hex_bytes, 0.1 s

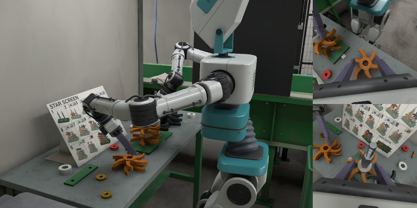R -51 503 1431, -57 82 -5, -9 0 100, 76. L -108 538 1201, 54 82 19, 34 0 -94, 76. Base. Camera 630, 0 27 96, 100 -1 0

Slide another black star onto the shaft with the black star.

87680872784B80279568A80080080080080080067B800800800
